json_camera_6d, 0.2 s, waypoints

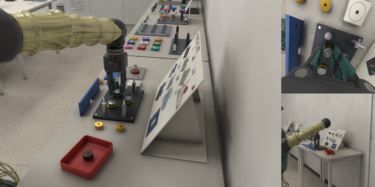R -92 -19 1015, 0 87 50, 98 9 -15, 27. Base. Camera 1358, 1 -87 -50
{"arm": {"position": [-0.092, -0.019, 1.015], "rotation": [0.176, -0.492, 0.852, 0.984, 0.086, -0.154], "gripper": 0.027}, "base": [0.000, 0.000, 0.000]}

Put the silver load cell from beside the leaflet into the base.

{"arm": {"position": [-0.093, -0.016, 1.018], "rotation": [0.176, -0.493, 0.852, 0.984, 0.085, -0.154], "gripper": 0.021}, "base": [0.000, 0.000, 0.000]}
